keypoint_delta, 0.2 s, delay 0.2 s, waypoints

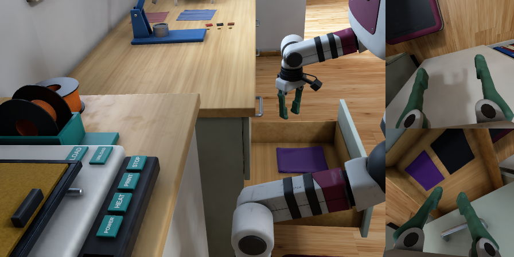R 249 620 1051, 0 100 0, -84 0 -54, 32. L 52 682 433, 0 100 0, -14 0 -99, 100. Camera 1239, -5 53 85, 100 9 0

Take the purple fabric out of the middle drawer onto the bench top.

R518480559511499488498501516 L500500500
